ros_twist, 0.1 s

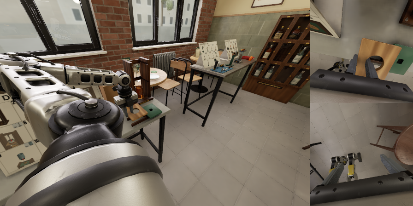R 325 -301 202, 0 0 -100, 0 -100 0, 110. L 177 533 76, 0 -1 -100, 99 14 0, 23. Base. Head 60 35. Camera 84 76 464, 41 71 -58, 87 -50 0

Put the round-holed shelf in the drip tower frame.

right_twist: {linear: {x: 0.000, y: 0.000, z: 0.000}, angular: {x: 0.00, y: 0.00, z: 0.00}}
right_gripper: {position: 0.110}
left_twist: {linear: {x: 0.000, y: 0.000, z: 0.000}, angular: {x: 0.00, y: 0.00, z: 0.00}}
left_gripper: {position: 0.000}
cmd_vel: {linear: {x: 0.000, y: 0.000}, angular: {z: 0.00}}
head: {pan: 0.00, tilt: 0.00}
